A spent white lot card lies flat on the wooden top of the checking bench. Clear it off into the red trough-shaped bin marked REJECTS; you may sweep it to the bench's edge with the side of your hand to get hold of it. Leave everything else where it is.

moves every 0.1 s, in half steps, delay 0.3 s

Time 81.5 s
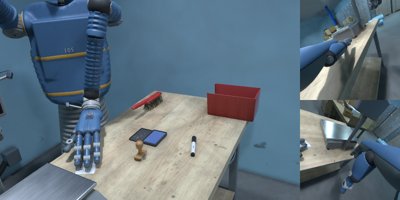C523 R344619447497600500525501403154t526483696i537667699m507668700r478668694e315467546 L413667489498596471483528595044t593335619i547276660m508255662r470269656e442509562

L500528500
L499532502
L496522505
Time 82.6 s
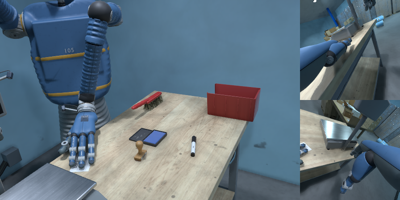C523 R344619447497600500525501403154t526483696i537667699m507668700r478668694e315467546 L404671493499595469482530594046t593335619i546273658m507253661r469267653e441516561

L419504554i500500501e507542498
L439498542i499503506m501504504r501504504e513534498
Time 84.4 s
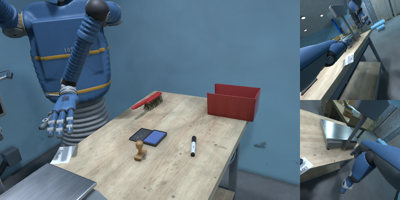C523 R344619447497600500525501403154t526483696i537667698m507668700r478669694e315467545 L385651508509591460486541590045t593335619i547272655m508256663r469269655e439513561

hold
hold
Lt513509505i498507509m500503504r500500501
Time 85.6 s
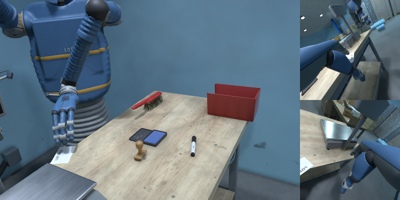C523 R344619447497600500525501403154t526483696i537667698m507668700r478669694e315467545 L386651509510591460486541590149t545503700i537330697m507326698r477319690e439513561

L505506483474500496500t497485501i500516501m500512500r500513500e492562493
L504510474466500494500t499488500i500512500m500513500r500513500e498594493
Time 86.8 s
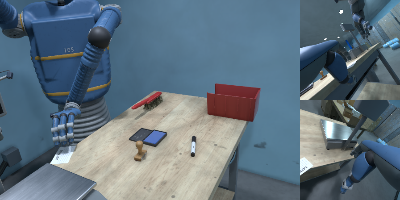C523 R344619447497600500525500403154t526483696i537667698m507668700r478669694e315467546 L387654495515563424491577563085t527481698i537371700m507369699r478369693e436547562

Lt500490500i500513500m500512500r500512500
Lt500490500i500507500m500512500r500512500
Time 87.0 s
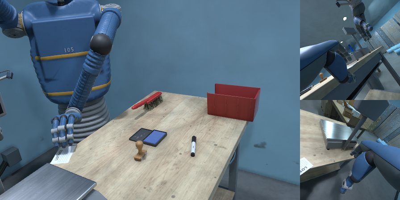C523 R344619447497600500525500403154t526483696i537667698m507668700r478669694e315467546 L387654492516557419492582556075t527476698i537377700m508375699r478375693e436555563

L502498501t500489500i500506500m500505500r500505500
Lt500490500m499505500r500504500
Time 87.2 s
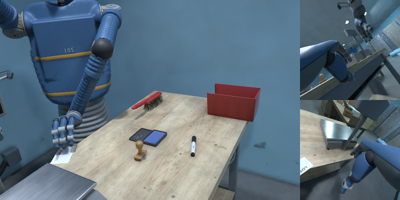C523 R344619447497600500525501403154t526483696i537667698m507668700r478669694e315467546 L388654490517550415493587550058t527470698i537387700m508385700r478385693e437559564

Lt500496499i500506499m500502500
Lt500498500i500501500m500502500
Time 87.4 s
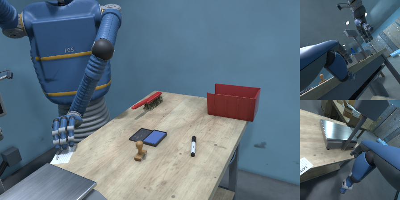C523 R344619447497600500525501403154t526483696i537667698m507668700r478669694e315467546 L388654490517549415493587549045t527464698i537394700m508392700r478392694e437560564

L503496503t499495500i500505500m500505500r500505500
L506494500t499496500
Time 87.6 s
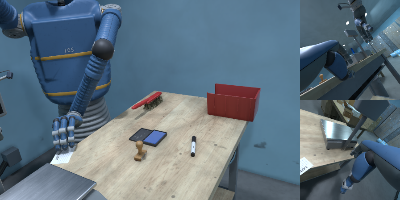C523 R344619447497600500525501403154t526483696i537667698m507668700r478669694e315467546 L388654490517549415493587549036t527457698i537396700m507395700r478395693e437560564

L508492497499500502500t500494500i500505500m500505500r500505500
L505490497t500495500i500506500m500505500r500505500
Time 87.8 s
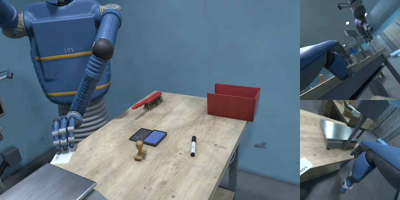C523 R344619447497600500525501403154t526483696i537667698m507668700r478669694e315467546 L388654490516550415493587549032t527455698i537399699m507397700r478396693e437560564

L504490498t500495500i500505500m500505500r500505500
L502488501t500495500i500506500m500505500r500505500
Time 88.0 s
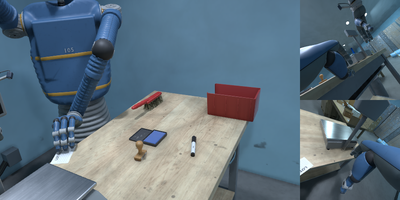C523 R344619447497600500525501403154t526483696i537667698m507668700r478669694e315467546 L388654490516550415493587549026t526452698i537401700m507400700r478400694e437559564

L503486503t500495500i500506500m500505500r500505500
L502484504t500495500i500506500m500505500r500505500
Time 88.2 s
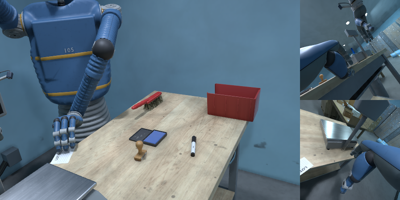C523 R344619447497600500525501403154t526483696i537667698m507668700r478669694e315467546 L389653489516549415493587549020t527449698i537404700m507403700r478402694e438559564

L502474501t500495500i500506500m500505500r500505500
L503454497t500495500i500505500m500505500r500505500
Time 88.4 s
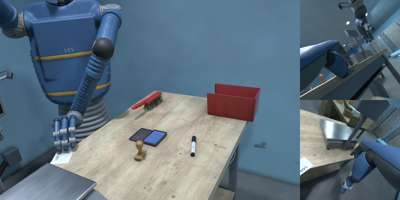C523 R344619447497600500525501403154t526483696i537667698m507668700r478669694e315467546 L389653489516549415493587549014t527446698i537407700m507406700r478406694e438558564

L504428493t500495500i500502500m500505500r500505500
L505400488t500493498i500505498m500501499r500506500
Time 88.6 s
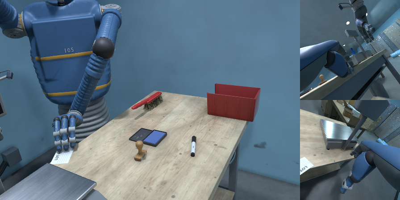C523 R344619447497600500525501403154t526483696i537667698m507668700r478669694e315467546 L389652489516549415493587549007t527443698i537411700m507409700r478409694e438558564

L505384483t501486495i500509496m500502498r500505500
L506378478t502480492i499513495m500504497
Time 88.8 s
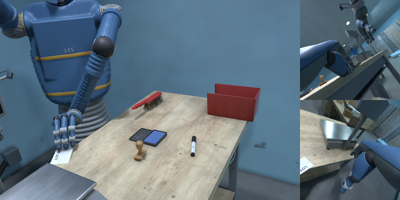C523 R344619447497600500525501403154t526483696i537667698m507668700r478669694e315467546 L389649489516549414493587549002t527441698i537414700m507412700r478412694e439555563

L504390477r500504498e529414494
L507414480t502480493i499514495m500505498r501504498
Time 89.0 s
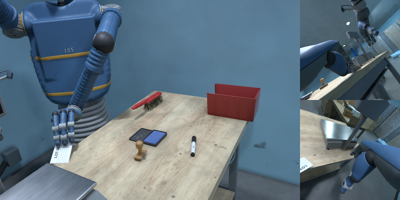C523 R344619447497600500525501403154t526483696i537667698m507668700r478669694e315467546 L389642488516549415493587549000t527439698i537415700m507414700r478415694e440549562

L505440486t502481493
hold
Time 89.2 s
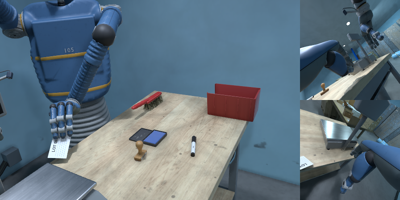C523 R344619447497600500525501403154t526483696i537667698m507668700r478669694e315467546 L389632486516550415493587549000t527437697i537415700m507415698r478417694e442539561

L501486498m501503499r500502499
hold
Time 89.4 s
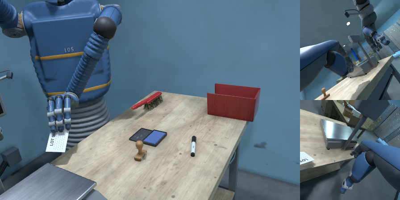C523 R344619447497600500525501403154t526483696i537667698m507668700r478669694e315467545 L390623484516550415493587550000t527437697i536415700m507416698r478418693e445532560

hold
hold
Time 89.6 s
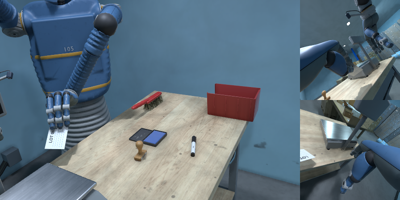C523 R344619447497600500525501403154t526483696i537667698m507668700r478669694e315467545 L390620483516550415493587550000t527437697i537416700m507416698r478418693e446529560

L526490510500498500500
L555482519503496500500
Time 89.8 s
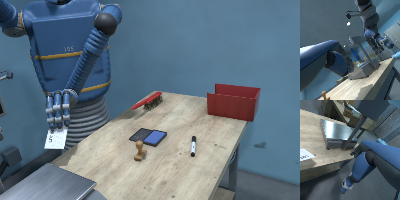C523 R344619447497600500525501403154t526483696i537667698m507668700r478669694e315467545 L390620483516550415493587549000t527437697i537416700m507416698r478418693e445529560

L591472529504492498500
L613468538506490500500
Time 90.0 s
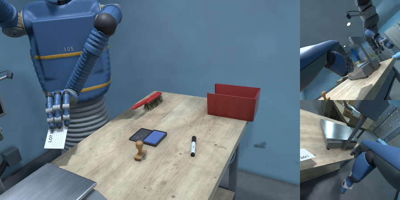C523 R344619447497600500525501403154t526483696i537667698m507668700r478669694e315467545 L390620483516549415493587549000t527437697i537416700m508416698r478418693e445530560

L628468543506488500500
L632468544506486500500e590458518
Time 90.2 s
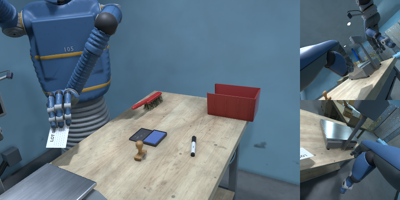C523 R344619447497600500525501403154t526483696i537667698m507668700r478669694e315467545 L392619483517549415493587549000t527437697i537416700m508416698r478418693e447528560

L633470542506486500500e594458524
L630468540506484500500e591458527
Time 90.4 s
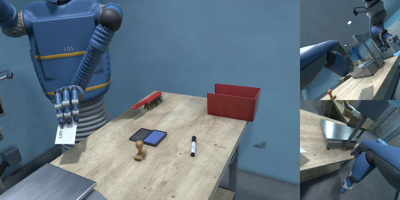C523 R344619447497600500525501403154t526483696i537667698m507668700r478669694e315467545 L402617487519551416492586550000t527437697i537416700m508416698r478418693e453524561

L632470538507484498500e587456531
L631466535507484498500e587452537
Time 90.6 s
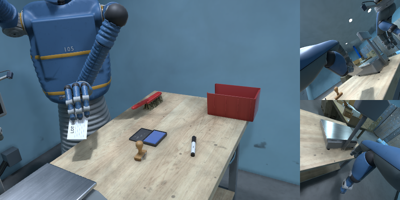C523 R344619447497600500525501403154t526483696i537667698m507668700r478669694e315467545 L413614491522553418490585552000t527437697i537416700m508416698r478418693e461520563

L633468537507486498500
L633470539507486498500
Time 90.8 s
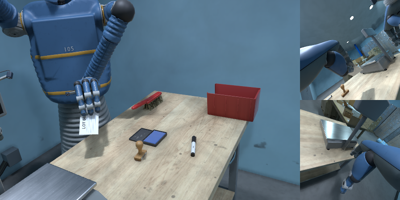C523 R344619447497600500525501403154t526483696i537667698m507668700r478669694e315467545 L425612494525554420488584553000t527437697i537416700m508416698r478418693e469516565

L629470541506486500500
L627468540506484500500
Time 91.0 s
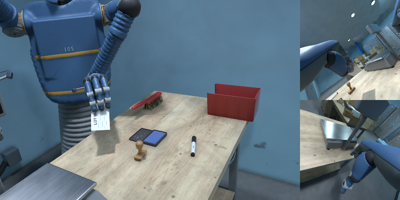C523 R344619447497600500525501403154t526483696i537667698m507668700r478669694e315467545 L436609497528556422486583554000t527437697i537416700m508416698r478418693e476511568

L627468537506484500500
L628466535507484498500e576448562
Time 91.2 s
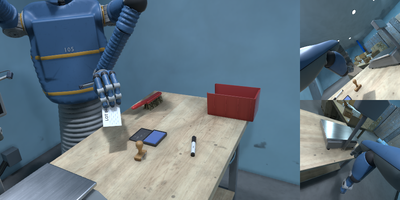C523 R344619447497600500525501403154t526483696i537667698m507668700r478669694e315467545 L447607500530558424484582556000t527437697i537416700m508416698r478418693e484506572

L627466537507484498500e575448566
L629468538507484498500e573450569
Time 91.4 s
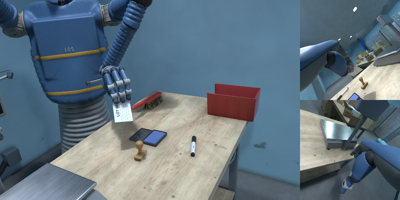C523 R344619447497600500525501403154t526483696i537667698m507668700r478669694e315467545 L458605504533559426482581556000t527437697i537416700m508416698r478418693e491502576

L629474541507484498500e566454571
L632476541507484498500e562456575
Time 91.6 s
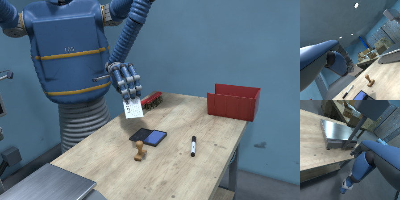C523 R344619447497600500525501403154t526483696i537667698m507668700r478669694e315467545 L466603506535560428480580557000t527437697i537416700m508416698r478418693e497497582

L629480541507486498500
L629482541507486498500
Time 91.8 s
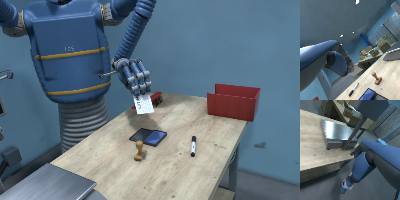C523 R344618447497600500525501403154t526483696i537667698m507668700r478669694e315467545 L480600510539562432478578558000t527437697i537416700m508416698r478418693e504492588

L626488541507486498500
L628492543507484498500
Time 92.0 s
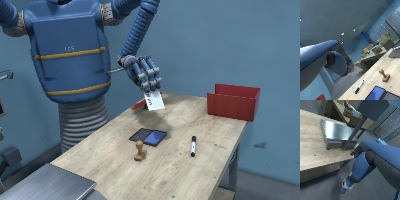C523 R344619447497600500525501403154t526483696i537667698m507668700r478669694e315467545 L492599514541563434476577559000t527437697i537416700m508416698r478418693e509488595

L629494541507484498500e540480564
L632492541507484498500e537482564
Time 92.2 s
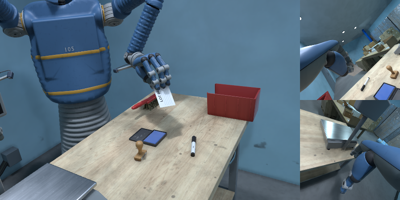C523 R344619447497600500525501403154t526483696i537667698m507668700r478669694e315467545 L500598516543564437474576560000t527437697i537416700m508416698r478418693e514483602

L630492542507484498500e534484562
L629494541507484498500e526484555
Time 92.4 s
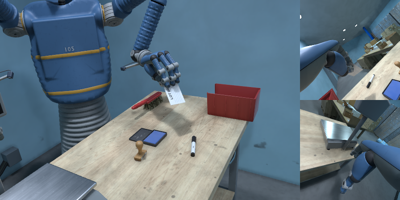C523 R344618448497600500525501403154t526483696i537667698m507668700r478669694e315467545 L514597521546566440472574560000t527437697i537416700m508416698r478418693e518480609

L629492541505484497500e520486550
L630490540505484497500e514486547
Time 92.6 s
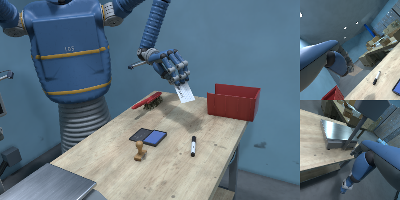C523 R344619447497600500525501403154t526483696i537667698m507668700r478669694e315467545 L526597524548567443469573561000t527437697i537416700m508416698r478418693e522478616

L635488541505484497500e513486543
L635488541507484498500e511488539
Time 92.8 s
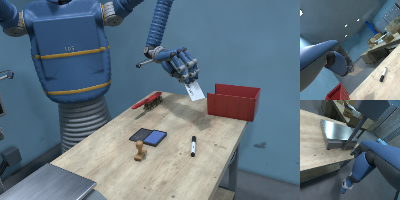C523 R344618448497600500525501403154t526483696i537667698m507668700r478669694e315467545 L537597528550568447467572561000t527437697i537416700m508416698r478418693e525476622

L632488541507484498500e511490533
L630490542507484498500
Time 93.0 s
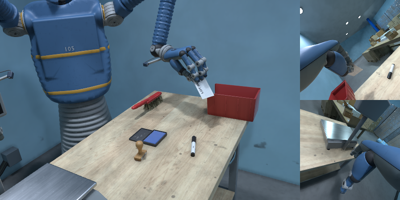C523 R344619447497600500525501403154t526483696i537667698m507668700r478669694e315467545 L549597531552569450465571561000t527437697i537416700m508416698r478418693e527474627

L628490543505484497500
L626488541505486497500
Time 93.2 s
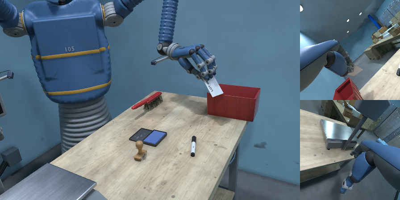C523 R344619448497600500525501403154t526483696i537667698m507668700r478669694e314467545 L561597535554570453462570561000t527437697i537416700m508416698r478418693e528473632

L610490535505488497500
L587490528505490497500e506508502
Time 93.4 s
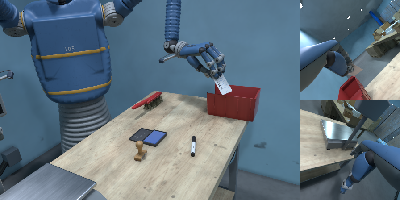C523 R344618448497600500525501403154t526483696i537667698m507668700r478669694e314467545 L572597539556571457460568561000t527437697i537416700m508416698r478418693e529471636

L551492518503492497500
hold
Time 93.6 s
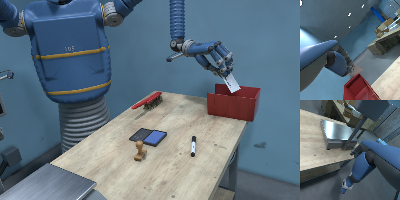C523 R344619447497600500525501403154t526483696i537667698m507668700r478669694e314467545 L583597542557572461458567561000t527437697i537416700m508416698r478418693e529471639

L502492501
hold
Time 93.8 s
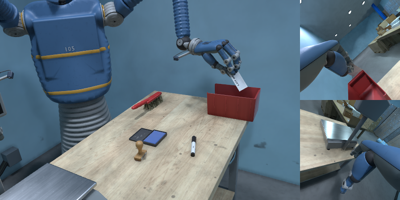C523 R344619447497600500525501403154t526483696i537667698m507668700r478669694e314467545 L591597545558572463456566561000t527437697i537416700m508416698r478418693e530470641

hold
hold
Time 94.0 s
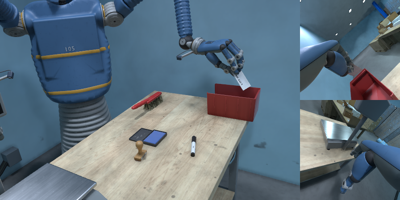C523 R344618448497600500525501403154t526483696i537667698m507668700r478669694e314467544 L595597547559573465455566560000t527437697i537416700m508416698r478418693e530471642

hold
L496494502
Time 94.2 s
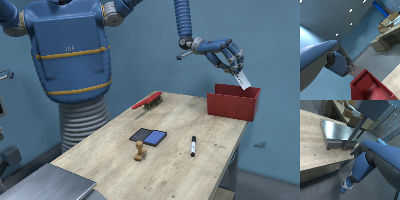C523 R344619447497600500525501403154t526483696i537667698m507668700r478669694e314467544 L595596546560572465455566560000t527437697i537416700m508416698r478418693e530471641

L494494500
hold
